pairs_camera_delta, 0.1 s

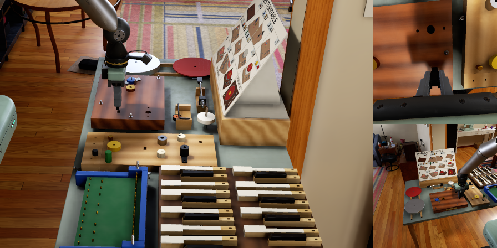R -207 -71 1711, -5 86 51, 3 51 -86, 17. Base. Camera 1673, 5 -86 -51

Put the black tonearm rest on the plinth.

position x=+1 y=+2 z=+2 rotation rx=+0.1 ry=+0.0 rz=-0.1 grip=-17 | base forward=+0 left=+0 turn_left=+0.0
